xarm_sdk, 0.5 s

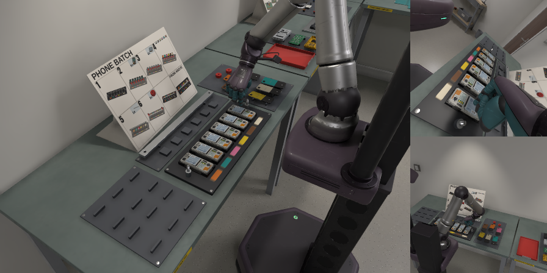R 393 -74 49, 0 0 -100, 0 100 0, 0, tips 21 44 80, 17 48 125, 6 44 74, -10 40 66, -22 39 60. Camera 5 819 737, 39 -64 -67, -85 -52 0
arm.set_servo_cartesian([393.4, -73.9, 48.8, 179.9, 0.2, -179.9])
arm.set_gripper_position(0)
arm.move_thumb(20.9, 44.4, 80.2)
arm.move_index(17.1, 48.2, 124.6)
arm.move_middle(5.8, 43.7, 74.2)
arm.move_ring(-10.3, 40.2, 65.8)
arm.move_little(-22.1, 39.0, 59.8)

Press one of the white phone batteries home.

arm.set_servo_cartesian([392.9, -75.7, 27.6, 180.0, 0.2, -179.9])
arm.move_thumb(21.1, 44.6, 79.9)
arm.move_index(17.0, 48.1, 124.9)
arm.move_middle(5.8, 43.7, 74.1)
arm.move_little(-22.0, 39.0, 59.7)
